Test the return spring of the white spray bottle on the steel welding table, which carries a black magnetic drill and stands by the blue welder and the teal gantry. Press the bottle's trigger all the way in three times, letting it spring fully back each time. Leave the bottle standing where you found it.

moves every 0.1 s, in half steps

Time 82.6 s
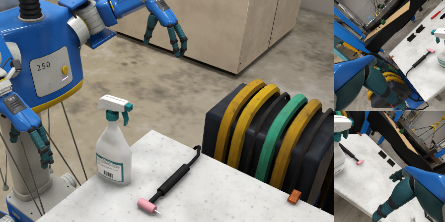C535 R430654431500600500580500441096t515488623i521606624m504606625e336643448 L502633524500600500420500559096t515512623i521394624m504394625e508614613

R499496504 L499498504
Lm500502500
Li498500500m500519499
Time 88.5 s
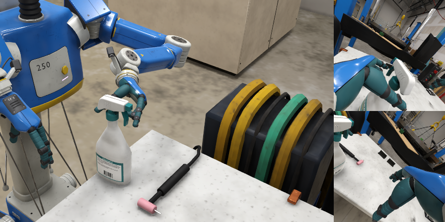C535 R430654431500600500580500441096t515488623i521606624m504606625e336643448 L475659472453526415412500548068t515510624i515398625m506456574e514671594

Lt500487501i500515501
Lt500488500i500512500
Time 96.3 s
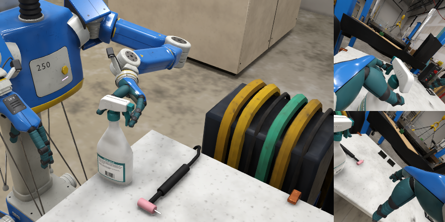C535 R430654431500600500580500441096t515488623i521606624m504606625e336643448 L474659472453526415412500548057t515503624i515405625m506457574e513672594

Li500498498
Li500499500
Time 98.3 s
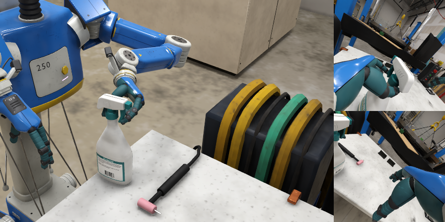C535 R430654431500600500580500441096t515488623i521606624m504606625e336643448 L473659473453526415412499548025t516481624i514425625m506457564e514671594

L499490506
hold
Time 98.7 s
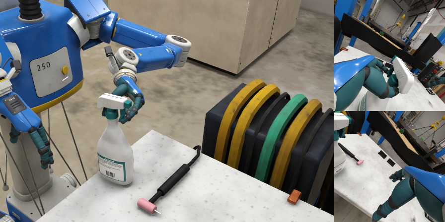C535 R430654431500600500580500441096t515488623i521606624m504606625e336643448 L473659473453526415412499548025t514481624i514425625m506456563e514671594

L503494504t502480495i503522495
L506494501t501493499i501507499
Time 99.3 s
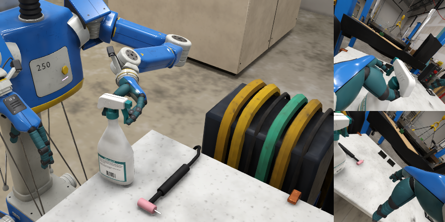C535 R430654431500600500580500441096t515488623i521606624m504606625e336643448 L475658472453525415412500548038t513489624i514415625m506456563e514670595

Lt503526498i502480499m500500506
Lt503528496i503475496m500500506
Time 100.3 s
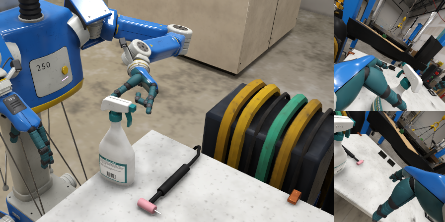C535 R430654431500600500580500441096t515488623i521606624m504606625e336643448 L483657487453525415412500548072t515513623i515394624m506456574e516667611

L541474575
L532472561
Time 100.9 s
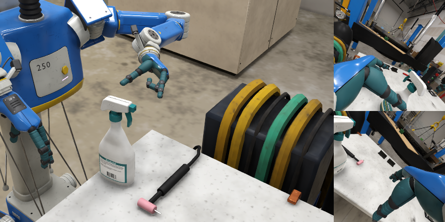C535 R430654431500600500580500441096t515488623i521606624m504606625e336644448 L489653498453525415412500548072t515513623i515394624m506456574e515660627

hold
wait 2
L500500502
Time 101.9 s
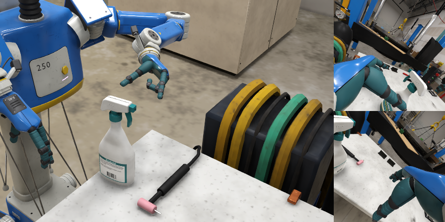C535 R430654431500600500580500441096t515488623i521606624m504606625e336644448 L489653497453526415412500548072t515513623i515394624m506456574e515660627

hold
hold
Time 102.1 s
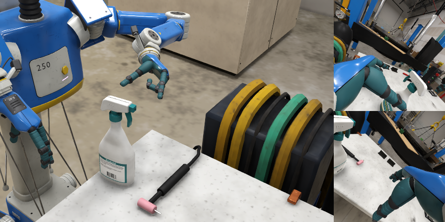C535 R430654431500600500580500441096t515488623i521606624m504606625e336644448 L489653497453526415412500548072t515513623i515394624m506456574e515660627

hold
hold
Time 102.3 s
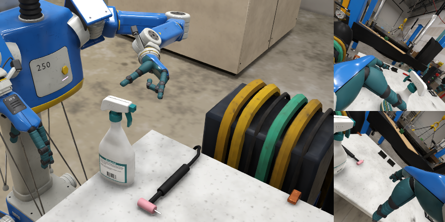C535 R430654431500600500580500441096t515488623i521606624m504606625e336644448 L489653497453526415412500548072t515513623i515394624m506456574e515660627

done
